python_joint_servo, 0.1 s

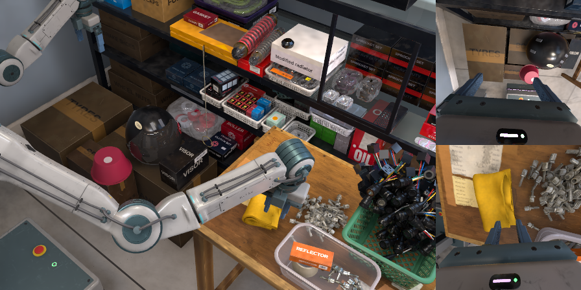R joints 32 54 58 52 -104 -41, 532 -713 60, 0 14 -99, 29 -95 -13, 32. L joints 48 0 68 0 -116 0, 725 239 81, 0 0 -100, 0 -100 0, 110. Torso joints 633. Camera -96 -1052 977, 55 46 -70, 64 -77 -1
right.servo_j([0.550, 0.946, 1.016, 0.909, -1.807, -0.713])
right.gripper.move(0.032)
left.servo_j([0.840, 0.001, 1.180, 0.000, -2.017, -0.001])
left.gripper.move(0.110)
torso.move(0.633)

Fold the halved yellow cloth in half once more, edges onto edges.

right.servo_j([0.500, 1.000, 1.205, 1.002, -1.789, -0.541])
